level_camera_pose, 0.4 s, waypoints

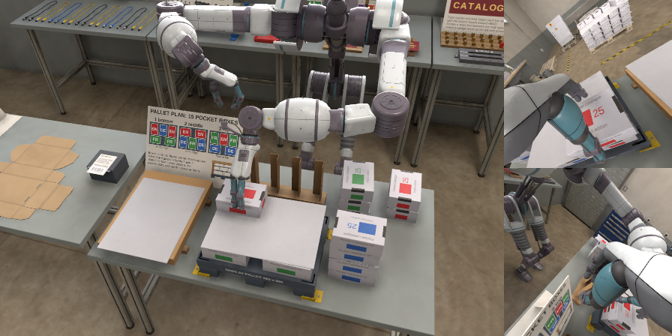R -139 948 1412, 0 100 -1, 99 0 -14, 31, tips 21 32 153, 30 83 155, 6 84 154. L -86 1101 1102, 0 100 -1, 21 1 98, 119, tips 21 15 152, 30 -130 153, 6 -130 154. Base. Camera 2035, -3 67 74, 100 5 0
R465737603500600499599500486031t500500500i500500500m500500500 L478775526500600499521501598119t500500500i500500500m500500500 B500500500

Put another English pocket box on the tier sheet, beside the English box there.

R465737603500600499599500486030i500501500 L497767528500600499541501591119
